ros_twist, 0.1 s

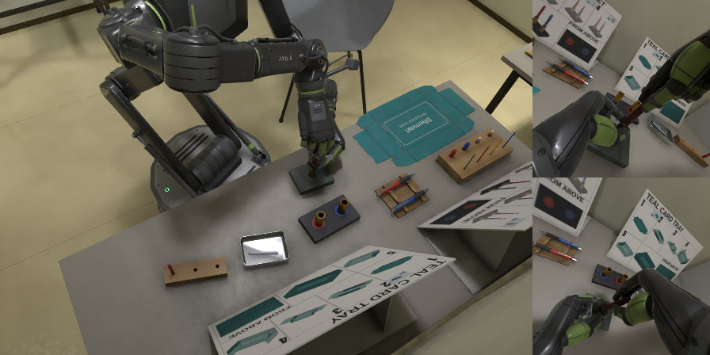R 484 -84 880, 0 1 -100, 78 -62 -1, 5, tips 16 35 124, 24 54 126, 6 55 125, -10 43 56, -22 42 51. L 483 -78 807, 1 -95 -31, -100 0 0, 0, tips 16 -37 124, 16 -57 126, 6 -45 63, -10 -43 56, -22 -42 51. Base. Camera 714 -633 1640, -31 45 -84, 80 60 3

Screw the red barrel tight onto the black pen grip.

right_twist: {linear: {x: -0.002, y: 0.007, z: -0.005}, angular: {x: 0.03, y: -0.03, z: -1.20}}
right_gripper: {position: 0.000}
right_thumb: {thumb_x: 0.000, thumb_y: 0.017, thumb_z: -0.007}
right_index: {index_x: 0.000, index_y: 0.000, index_z: 0.000}
right_middle: {middle_x: 0.000, middle_y: 0.000, middle_z: 0.000}
right_ring: {ring_x: 0.000, ring_y: 0.000, ring_z: 0.000}
right_little: {little_x: 0.000, little_y: 0.000, little_z: 0.000}
left_twist: {linear: {x: 0.000, y: 0.000, z: 0.000}, angular: {x: 0.00, y: 0.00, z: 0.00}}
left_gripper: {position: 0.000}
left_thumb: {thumb_x: 0.000, thumb_y: 0.000, thumb_z: 0.000}
left_index: {index_x: 0.000, index_y: 0.000, index_z: 0.000}
left_middle: {middle_x: 0.000, middle_y: 0.000, middle_z: 0.000}
left_ring: {ring_x: 0.000, ring_y: 0.000, ring_z: 0.000}
left_little: {little_x: 0.000, little_y: 0.000, little_z: 0.000}
cmd_vel: {linear: {x: 0.000, y: 0.000}, angular: {z: 0.00}}
